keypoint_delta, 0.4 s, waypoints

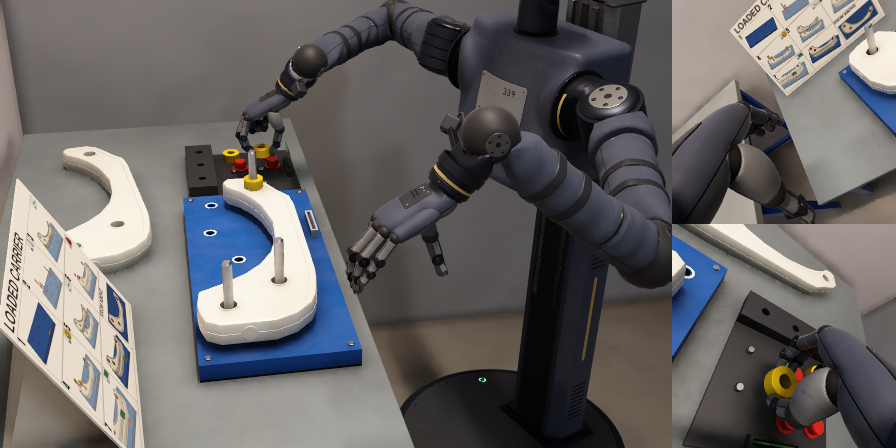R -155 831 1887, 0 100 0, -100 0 1, 30, tips 16 26 124, 23 70 125, 6 71 125, -10 40 63, -21 39 57. L 87 646 1068, 0 100 0, 98 0 18, 96, tips 15 12 123, 21 -106 124, 4 -106 125, -13 -107 122, -28 -104 102. Base. Camera 903, 0 47 88, 100 -1 0

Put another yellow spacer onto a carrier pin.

R505421441485499506515499497t500510498i500495499m501494498r500500496l500501497 L500500500 B500500500
